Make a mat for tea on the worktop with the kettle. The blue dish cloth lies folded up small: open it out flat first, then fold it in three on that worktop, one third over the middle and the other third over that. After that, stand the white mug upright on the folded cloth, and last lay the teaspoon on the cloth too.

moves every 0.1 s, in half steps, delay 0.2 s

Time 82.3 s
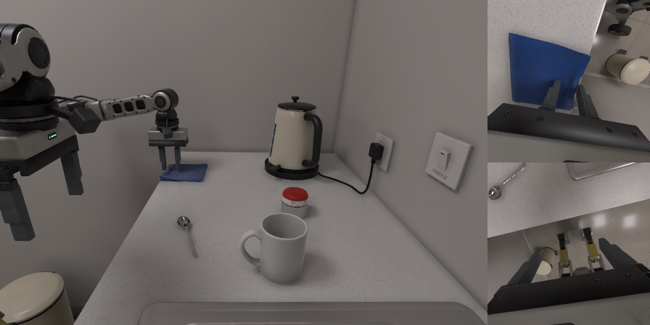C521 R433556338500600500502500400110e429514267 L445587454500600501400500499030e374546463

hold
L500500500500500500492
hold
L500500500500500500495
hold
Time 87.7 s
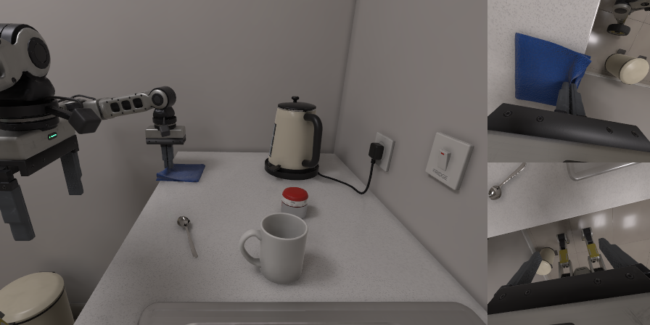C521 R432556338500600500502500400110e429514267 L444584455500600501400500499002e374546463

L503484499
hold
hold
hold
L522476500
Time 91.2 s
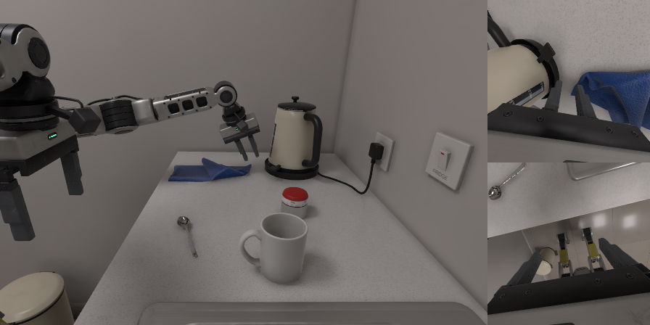C521 R432556338500600500502500400110e429515267 L509575456538591516407538502026e420540433

hold
L482504512493470501500
L463508526485440500500
L456510531480430500500
L455508529480428500503
L456508527480428500500
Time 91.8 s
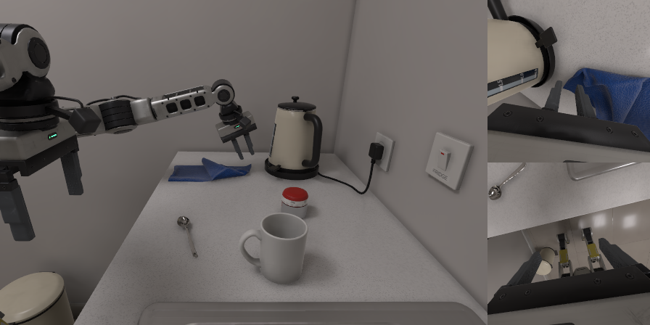C521 R432555338500600500502500400110e429515267 L503576460531593520413536466026e417541436

L455508529480428500500
L455510529478428501500
L457510525478428501500
Re500502500 L457508525480428502500e488494512
L456508527480428500500
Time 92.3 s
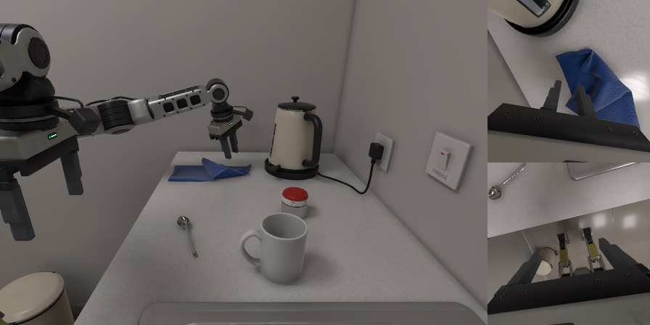C521 R432556338500600500502500400110e429515267 L491579467517597517456523413029e414542440

L457508525480428500500
L457508525480428502500
L459508524481430503500
L463506521482438501500
L477504512489462500500
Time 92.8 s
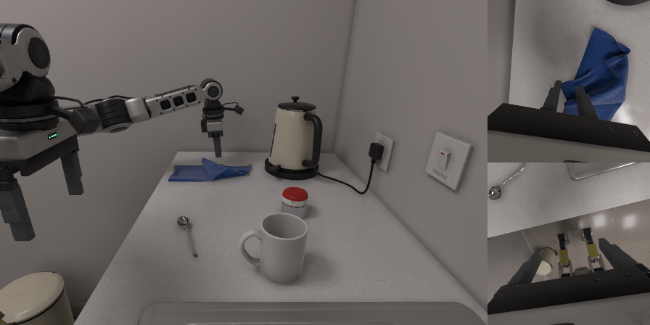C521 R433556338500600500502500400110e429515267 L479581474507600507521505402029e410542444

hold
hold
hold
L500518500
L500534500499500502500
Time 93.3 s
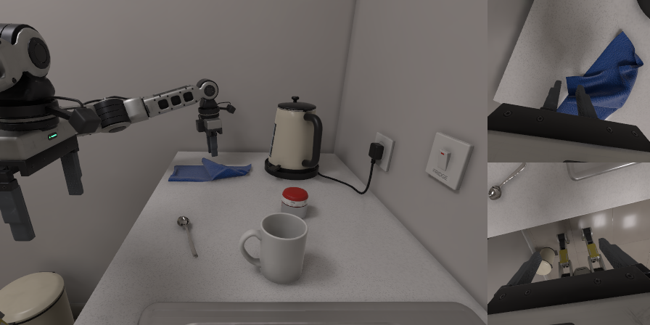C521 R432556338500600500502500400110e429515267 L476581476506600503538501407029e409543445

L499542502
L502538501499500502500
L499524502
hold
L499506502500500500503
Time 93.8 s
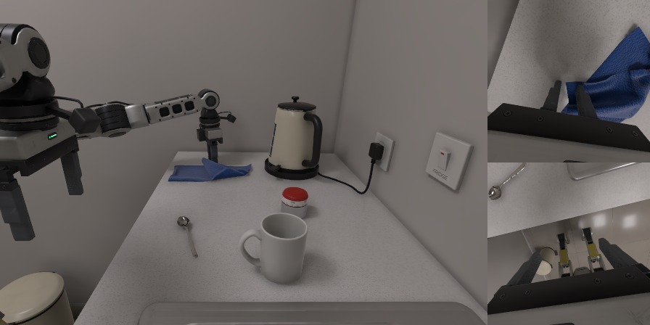C521 R432555338500600500502500400110e429515267 L476589476505600503538500407029e409546445

L499506502500500500503
hold
hold
L500504500
L500502500499500502491
hold
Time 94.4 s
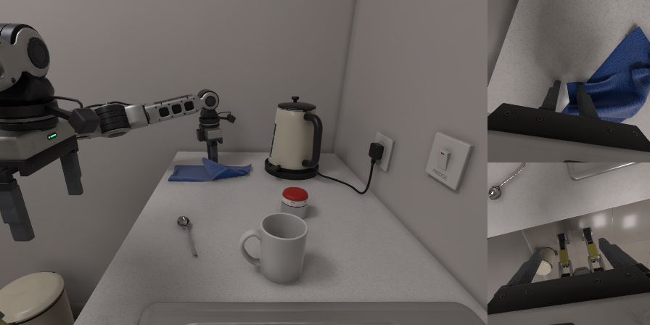C521 R432556338500600500502500400110e429515267 L476589476506600502538500407032e409546445

hold
hold
L499502502502500501492
hold
hold
